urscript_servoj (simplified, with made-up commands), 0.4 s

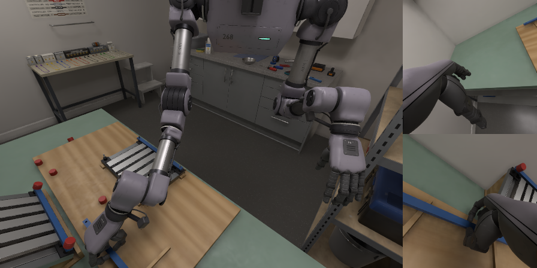R joints 33 -3 37 -35 -45 59, 638 -300 29, 0 0 -100, 78 -62 0, 4, tips 15 32 108, 22 57 110, 5 44 68, -11 40 60, -27 38 55. L joints -5 -4 131 -3 -89 -2, 410 260 214, 0 0 -100, -100 0 0, 96, tips 15 12 123, 26 -105 124, 5 -106 125, -16 -106 122, -40 -102 103. Torso joints 655. Base. Camera 825 -12 634, -79 -15 -60, -20 98 2
right: servoj([0.5771, -0.0448, 0.6485, -0.6164, -0.7926, 1.0296])
right: rq_move(245)
right: set_thumb([0.015, 0.032, 0.108])
right: set_index([0.022, 0.057, 0.110])
right: set_middle([0.005, 0.044, 0.068])
right: set_ring([-0.011, 0.040, 0.060])
right: set_little([-0.027, 0.038, 0.055])
left: servoj([-0.0851, -0.0630, 2.2899, -0.0467, -1.5581, -0.0414])
left: rq_move(0)
left: set_thumb([0.015, 0.012, 0.123])
left: set_index([0.026, -0.105, 0.124])
left: set_middle([0.005, -0.106, 0.125])
left: set_ring([-0.016, -0.106, 0.122])
left: set_little([-0.040, -0.102, 0.103])
set_torso([0.655])
set_base([0.000, 0.000, 0.0000])

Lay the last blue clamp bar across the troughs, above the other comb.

right: servoj([0.4099, -0.0334, 1.1202, -0.4813, -1.0481, 0.8161])
right: rq_move(255)
right: set_thumb([0.016, 0.040, 0.105])
right: set_index([0.021, 0.049, 0.105])
right: set_middle([0.005, 0.044, 0.065])
right: set_ring([-0.011, 0.041, 0.058])
right: set_little([-0.027, 0.039, 0.052])
left: servoj([-0.0883, -0.0649, 2.2919, -0.0480, -1.5577, -0.0426])
